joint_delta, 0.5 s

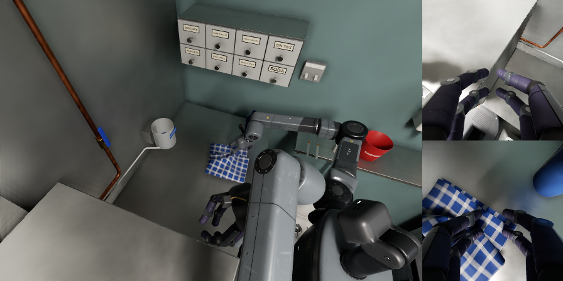R joints 85 107 -94 111 -109 68 -38, 481 -588 35, 27 -26 -93, -70 -72 0, 40, tips 22 -30 176, 22 29 176, -22 29 176, -22 -30 176. L joints 145 32 -88 106 -76 115 8, 420 60 497, 56 32 -77, 50 -87 0, 14, tips 22 16 176, 22 -17 176, -22 -16 176, -22 16 176. Torso joints 647. Camera 364 235 1078, 22 -60 -77, -93 -36 1

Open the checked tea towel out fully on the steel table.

R493495493495493488512501t500500500i500500500m500500500r500500500 L500499500499500500500501t500500500i500500500m500500500r500500500
